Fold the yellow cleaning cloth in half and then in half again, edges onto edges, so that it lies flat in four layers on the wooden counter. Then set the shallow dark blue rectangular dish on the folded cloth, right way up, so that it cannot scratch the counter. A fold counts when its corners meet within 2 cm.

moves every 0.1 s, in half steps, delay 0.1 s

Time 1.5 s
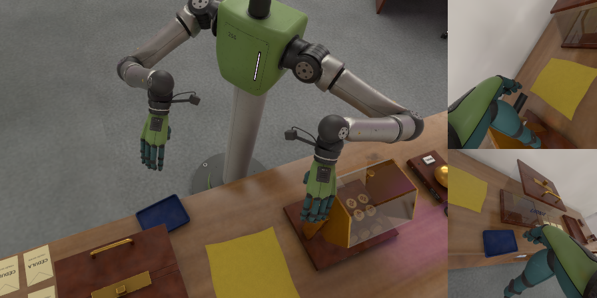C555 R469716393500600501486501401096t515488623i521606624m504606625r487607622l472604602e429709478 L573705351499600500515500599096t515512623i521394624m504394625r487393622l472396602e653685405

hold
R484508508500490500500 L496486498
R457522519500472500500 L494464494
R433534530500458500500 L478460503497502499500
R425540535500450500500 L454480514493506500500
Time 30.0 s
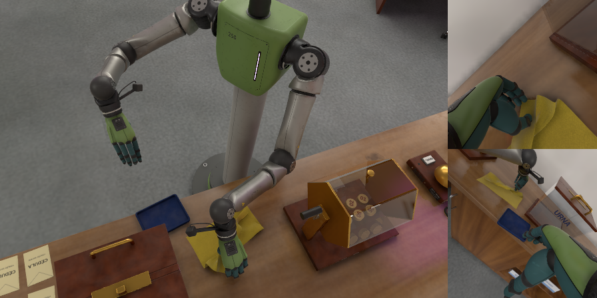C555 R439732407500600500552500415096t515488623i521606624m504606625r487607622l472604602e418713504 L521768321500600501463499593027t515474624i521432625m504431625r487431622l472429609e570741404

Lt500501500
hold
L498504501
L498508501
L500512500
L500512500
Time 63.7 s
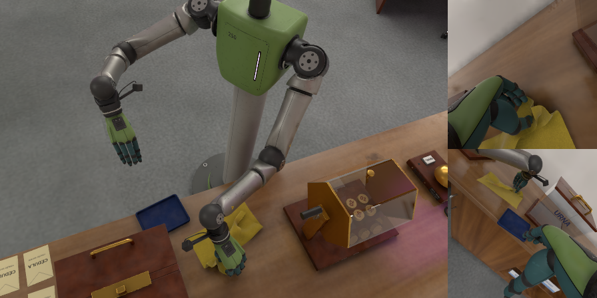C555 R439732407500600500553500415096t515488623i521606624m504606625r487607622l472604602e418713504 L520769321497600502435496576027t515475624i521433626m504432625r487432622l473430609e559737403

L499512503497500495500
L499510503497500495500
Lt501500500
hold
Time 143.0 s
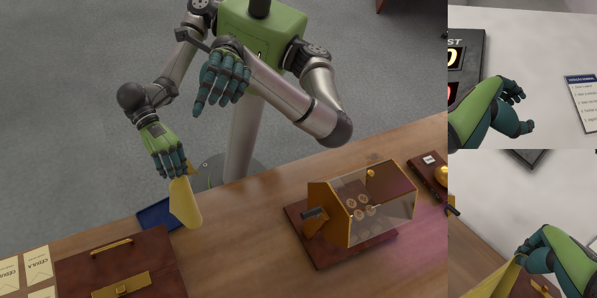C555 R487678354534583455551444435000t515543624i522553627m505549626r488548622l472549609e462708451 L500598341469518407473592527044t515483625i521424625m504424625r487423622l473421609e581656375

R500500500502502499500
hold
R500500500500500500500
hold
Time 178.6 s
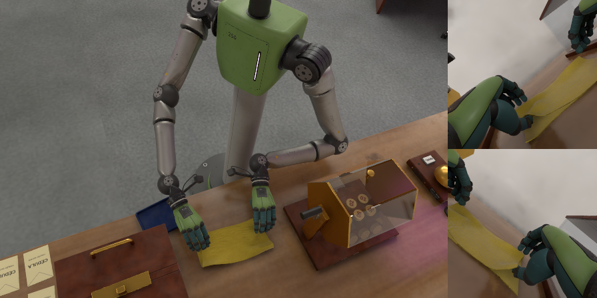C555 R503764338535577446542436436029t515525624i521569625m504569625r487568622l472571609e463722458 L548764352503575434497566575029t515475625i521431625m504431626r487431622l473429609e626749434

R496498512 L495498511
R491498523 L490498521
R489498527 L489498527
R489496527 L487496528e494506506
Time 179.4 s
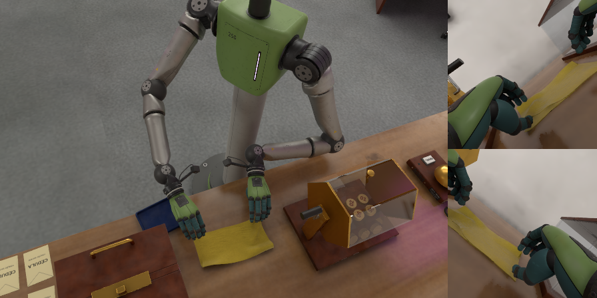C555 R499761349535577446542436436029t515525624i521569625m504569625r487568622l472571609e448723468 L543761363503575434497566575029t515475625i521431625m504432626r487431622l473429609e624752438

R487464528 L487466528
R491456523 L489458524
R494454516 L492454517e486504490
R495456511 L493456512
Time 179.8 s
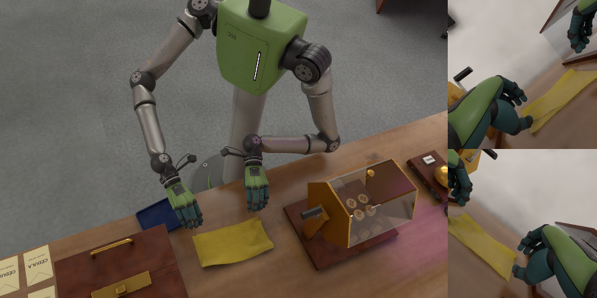C555 R497752354535577447542436436029t515525624i521569625m504569625r487568622l472571609e438715471 L541752368503575434497566575029t515475625i521431625m504432626r487431622l473429609e621753438

R497474507 L498474504
R499492503
L500500500
hold
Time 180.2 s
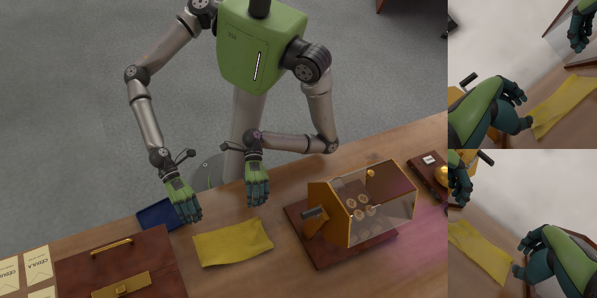C555 R496749355535577447542436436029t515525624i521569625m504569625r487568622l472571609e436712471 L541749369503575434497566575029t515475625i521431625m504432626r487431622l473429609e620754437

L502502496502500499500
L512510478510496501500
L520518458516492502500
L526524449520490501500
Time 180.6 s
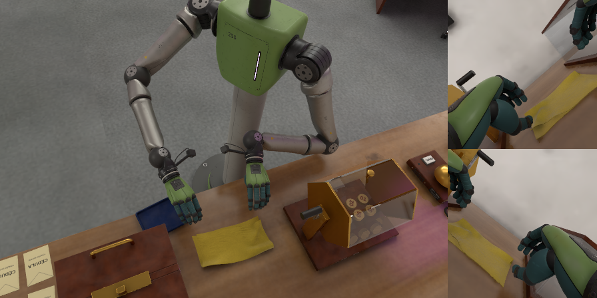C555 R496749355535577447542436436029t515525624i521569625m504569625r487568622l472571609e436712471 L543751364504580440495561579029t515475625i521431625m504432626r487431622l473429609e619753436

L528526448521490503500e497494478
L523526456516492502500e502492482
L520530465510494501500
L515534476
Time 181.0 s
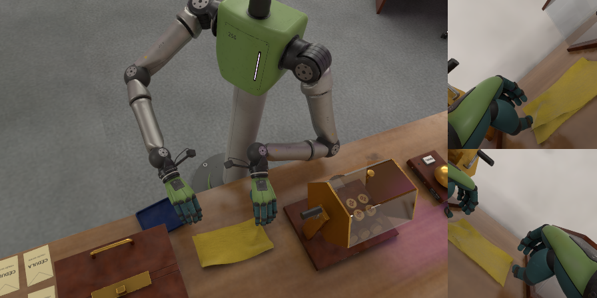C555 R496749355535577447542436436029t515525624i521569625m504569625r487568622l472571609e436712471 L548758355507586450489550586028t515475625i521431625m504432626r487431622l473429609e619752432

L511532483
L506520491
L502506499500500500500
hold
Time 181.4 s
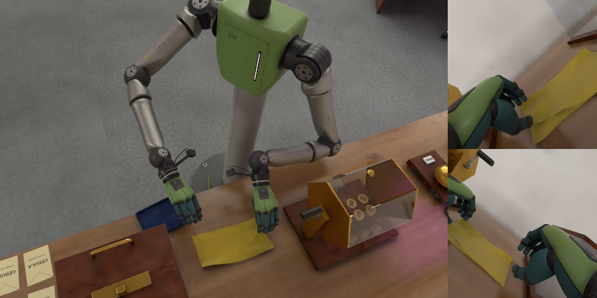C555 R496749355536577447542436436029t515525624i521569625m504569625r487568622l472571609e436712471 L550762353507587450489550586028t515475625i521431625m504432626r487431622l473429609e621752433

hold
L500500500
L500502500
L500504500
L500506500
L500506500
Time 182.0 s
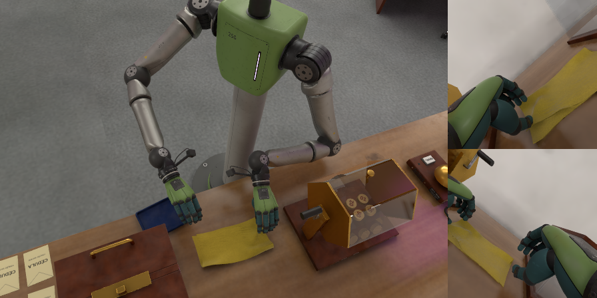C555 R496749355536577447542436436029t515525624i521569625m504569625r487568622l472571609e436712471 L550763353507587450489550586028t515475625i521431625m504432626r487431622l473429609e621752433

L500506500
L500506500
L500506500
L500506500
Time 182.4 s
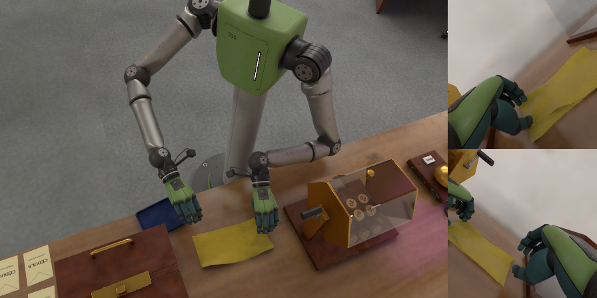C555 R496749355536577447542436436029t515525624i521569625m504569625r487568622l472571609e436712471 L550764353507587450489550586028t515475625i521431625m504432626r487431622l473429609e621752434

L500506500
L500506500
L500506500
L500506500
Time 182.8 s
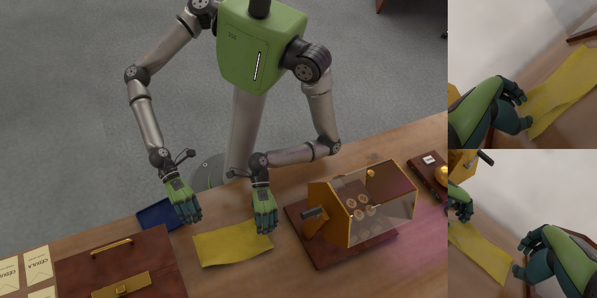C555 R496749355536577447542436436029t515525624i521569625m504569625r487568622l472571609e436712471 L550766353507587450489550586028t515475625i521431625m504432626r487431622l473429609e621752434

L500506500
L500506500
L500500500
hold
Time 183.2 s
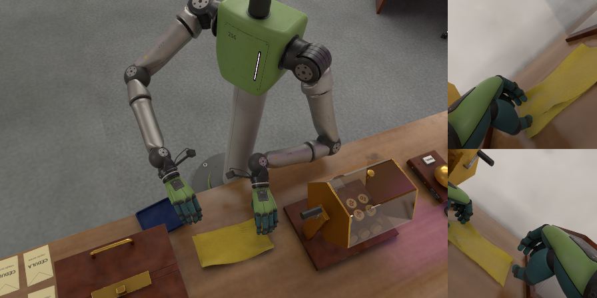C555 R496749355536577447542436436029t515525624i521569625m504569625r487568622l472571609e436712471 L550766353507587451489550586027t515474624i521431625m504432626r487431622l473429609e621752435

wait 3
Lt499502500
hold
L498500504
L496500508
L494500509
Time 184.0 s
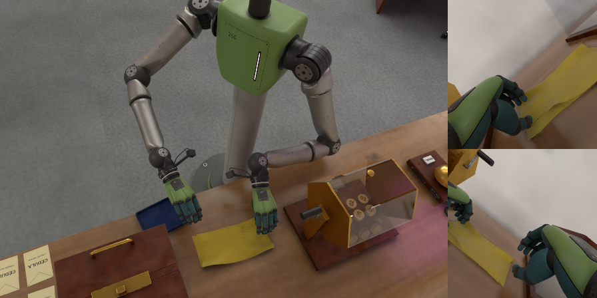C555 R496749355536577447542436436029t515525624i521569625m504569625r487568622l472571609e436712471 L549766354507587450489550586028t514475624i521431625m504432626r487431622l473429609e620752435

L494502509
L494502509
L494500509t501501500
L494500509
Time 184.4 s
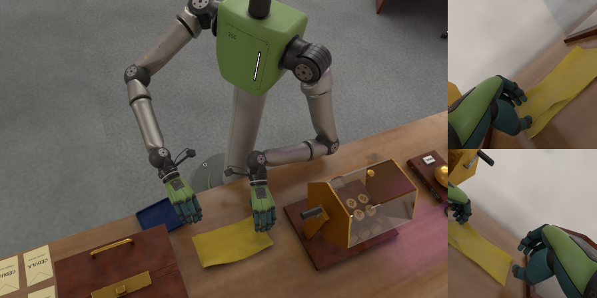C555 R496749355536577447542436436029t515525624i521569625m504569625r487568622l472571609e436712471 L548766355507587451489550586028t514475624i521431625m504432626r487431622l473429609e619753436

L496500508
hold
L499502503
hold
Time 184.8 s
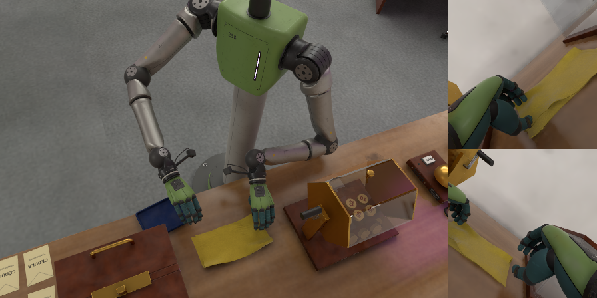C555 R496749355536577447542436436029t515525624i521569625m504569625r487568622l472571609e436712471 L547766357507587450489550586028t515475624i521431625m504432626r487431622l473429609e619754436

hold
L498486501t500500501i500501500m500501499r500501500l500501500
L497472502503500501500t500497500i500502500m500502500r500506500l500506500
L495476503512494504500t500499500i500501500m500501500r500501500l500501500
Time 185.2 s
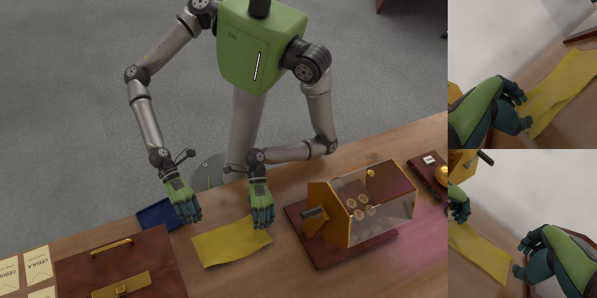C555 R496749355536577447542436436029t515525624i521569625m504569625r487568622l472571609e436712471 L547763357506587451489549586027t515474625i521432625m504433625r487433622l472431609e618754436

L495490503522488505500
L495496503528488506500
L493500504529488507500e459508482
L492502506529486507500
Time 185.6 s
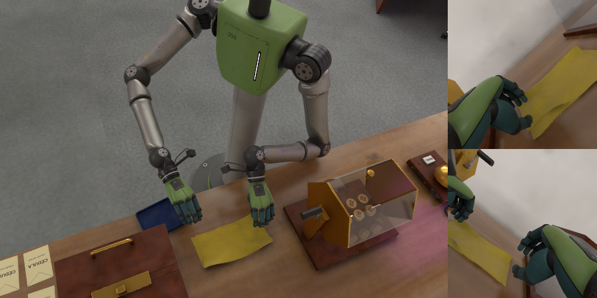C555 R496749355535577447542436436029t515525624i521569625m504569625r487568622l472571609e436712471 L546762359505595469479531593026t515474624i521433625m504433625r487433622l473431609e609756433

L492502506528486506500
L493502507528488506500
L494500506525490505500
L497500502516494502500
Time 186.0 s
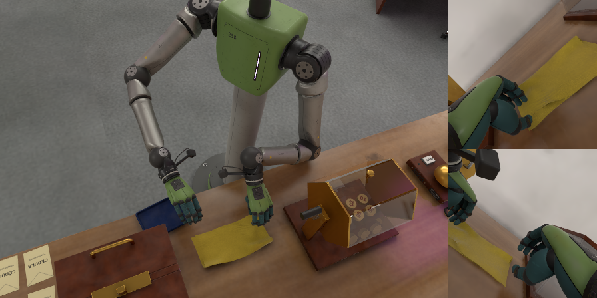C555 R496749355535577447542436436029t515525624i521569625m504569625r487568622l472571609e436712471 L544763361503599490469511595026t515474624i521433625m504433625r487433622l473431609e600757430

L498500501
L500500500500500500500
L500500500
L500502500
L497508499
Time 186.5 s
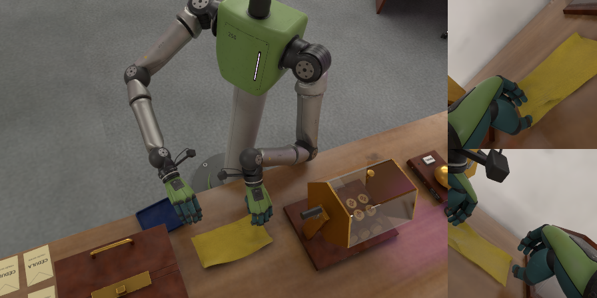C555 R496749355536577447542436436029t515525624i521569625m504569625r487568622l472571609e436712471 L544763361503600492469508595026t515474624i521433625m504433625r487433622l473431609e599757430

L496514498498500501500
L496516498
L499514498
L500510500
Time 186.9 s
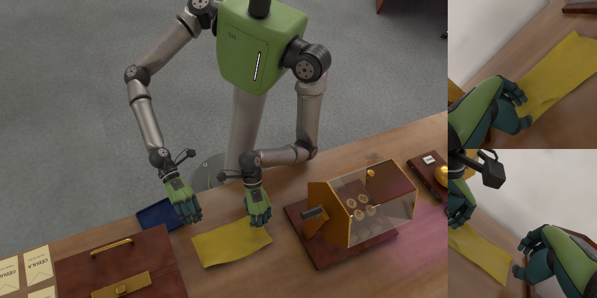C555 R496749355536577447542436436029t515525624i521569625m504569625r487568622l472571609e436712471 L543766361502600491469509595026t515474624i521433625m504433625r487433622l473431609e599758431

hold
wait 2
L500502500
L500506500
L500510500502500499500
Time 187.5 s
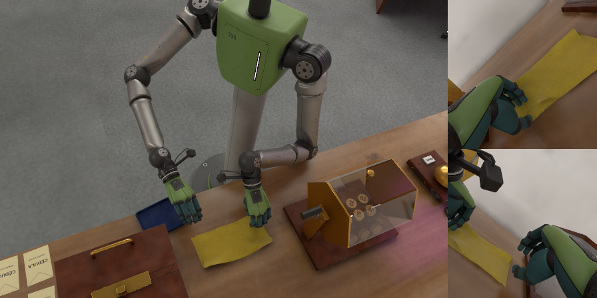C555 R496749355536577447542436436029t515525624i521569625m504569625r487568622l472571609e436712471 L543767361502600491469509595026t515474624i521433625m504433625r487433622l473431609e599758432

L500510500
L500508500
L500510500
L500500500
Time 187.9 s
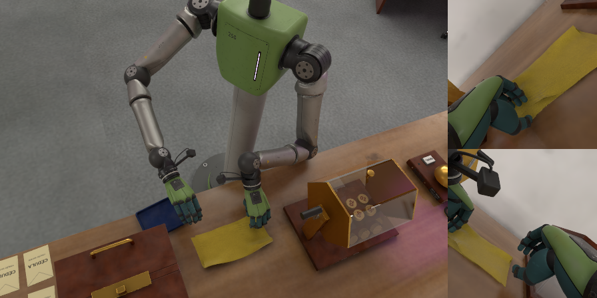C555 R496749355536577447542436436029t515525624i521569625m504569625r487568622l472571609e436712471 L543769361503600492469509595026t515474624i521433625m504433625r487433622l473431609e599758432

hold
hold
hold
hold
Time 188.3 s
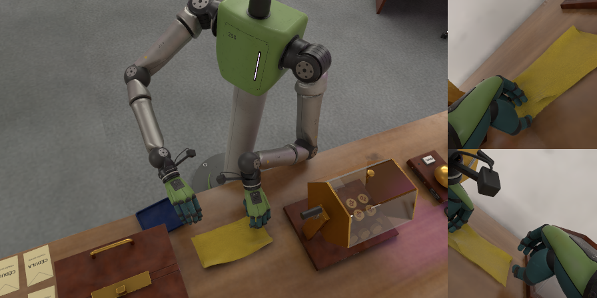C555 R496749355536577447542436436029t515525624i521569625m504569625r487568622l472571609e436712471 L543769361503600492469508595026t515474624i521433625m504433625r487433622l473431609e599758432

hold
L500502500
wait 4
L500504500501500502500
L500504500503500501500
L502504499503500501500
hold
